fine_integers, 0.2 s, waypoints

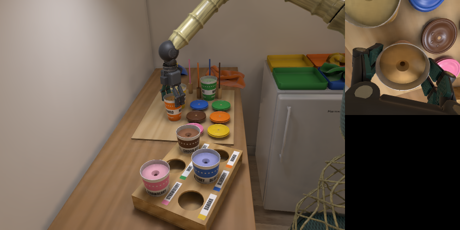R 831 -182 908, 0 0 -100, -79 62 0, 85. Camera 555 854 1438, 23 -84 -49, -97 -22 -8
83067,-18196,90766,13743,-28234,-51,8477

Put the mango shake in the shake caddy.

83012,-18176,91228,13743,-28240,-39,7902
